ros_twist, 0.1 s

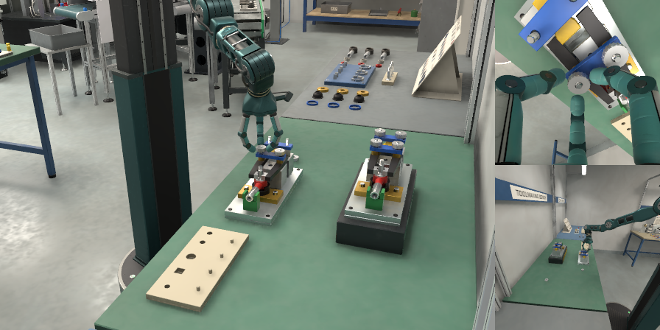R 562 -118 132, 4 -1 -100, 71 -71 4, 34, tips 0 -25 152, 22 13 152, -21 12 152. Base. Camera 1481 -1060 699, -65 63 -43, 70 71 -2

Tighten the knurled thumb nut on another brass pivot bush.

twist: {linear: {x: 0.005, y: -0.008, z: -0.005}, angular: {x: -0.12, y: -0.09, z: 1.92}}
gripper: {position: 0.034}
thumb: {thumb_x: 0.000, thumb_y: 0.000, thumb_z: 0.000}
index: {index_x: 0.000, index_y: 0.000, index_z: 0.000}
middle: {middle_x: 0.000, middle_y: 0.000, middle_z: 0.000}
cmd_vel: {linear: {x: 0.000, y: 0.000}, angular: {z: 0.00}}
